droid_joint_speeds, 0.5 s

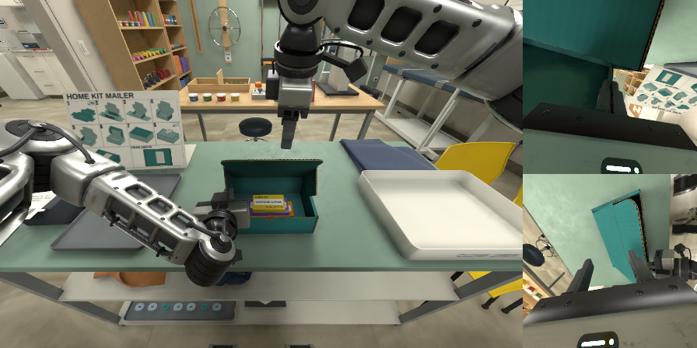R joints 106 22 -79 93 92 -101 -13, 463 -53 283, 25 0 -97, -96 8 -25, 62. L joints 90 22 -124 130 5 -104 126, 445 86 113, 95 5 -32, -7 100 -5, 2. Torso joints 326. Base. Head 0 40. Camera 125 0 449, 77 0 -64, 0 -100 0

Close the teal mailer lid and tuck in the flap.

[-0.01, -0.30, -0.02, -0.22, -0.05, 0.02, -0.10, 0.44, 0.00, 0.00, 0.00, 0.00, 0.00, 0.00, 0.00, 1.00, 0.000, 0.000, 0.000, 0.000, 0.00, 0.00]
